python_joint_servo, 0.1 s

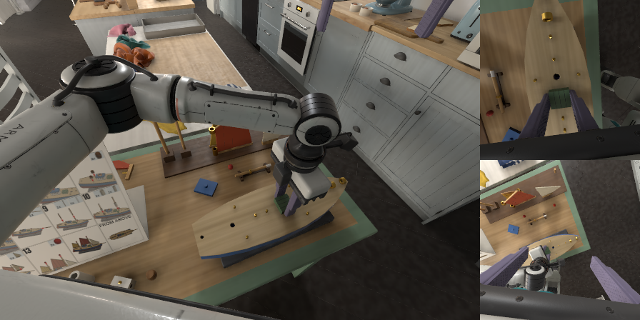R joints 123 15 -89 56 -67 115 -133, 501 -121 474, 0 0 -100, 0 -100 0, 128. L joints 86 3 -95 90 87 -85 29, 390 -60 120, 0 0 -100, -85 -52 0, 40. Torso joints 405. Base. Head 9 51. Camera 145 13 568, 62 10 -77, 16 -99 0
right.servo_j([2.152, 0.265, -1.547, 0.982, -1.173, 2.015, -2.327])
right.gripper.move(0.128)
left.servo_j([1.507, 0.054, -1.660, 1.579, 1.511, -1.479, 0.509])
left.gripper.move(0.040)
torso.move(0.405)
base.move(0.000, 0.000, 0.000)
head.move(0.164, 0.885)

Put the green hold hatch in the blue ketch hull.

right.servo_j([2.152, 0.264, -1.548, 0.979, -1.173, 2.015, -2.329])
left.servo_j([1.503, 0.052, -1.664, 1.577, 1.506, -1.476, 0.509])
left.gripper.move(0.056)
